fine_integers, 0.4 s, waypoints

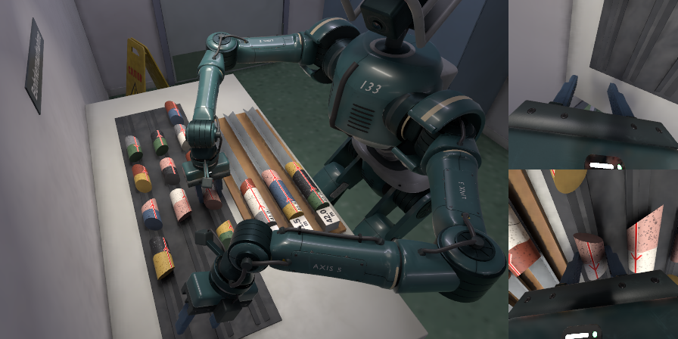R 496 -35 27, 1 1 -100, 100 0 1, 41. L 620 322 115, 49 -1 -87, -87 0 -49, 56. Base. Camera 623 591 732, -27 -66 -70, -92 39 -1
49586,-3529,2668,22198,22193,153,4140,62026,32171,11500,-19404,19341,-5139,5624,0,0,0

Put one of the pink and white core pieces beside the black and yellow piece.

49499,-3492,4967,22202,22204,148,3134,62014,32176,11510,-19403,19339,-5139,5624,-15,-17,0
